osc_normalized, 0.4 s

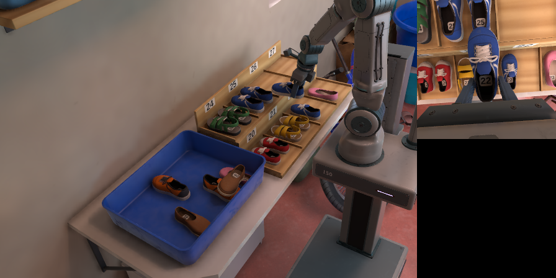R -81 -317 188, 0 -26 -97, -100 0 0, 48. Base. Camera 1201 318 1076, -59 -53 -61, -59 80 -12

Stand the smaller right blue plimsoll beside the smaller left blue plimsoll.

[-0.567, 0.172, -0.107, 0.000, 0.000, 0.000, 0.30, 0.000, 0.000, 0.000]
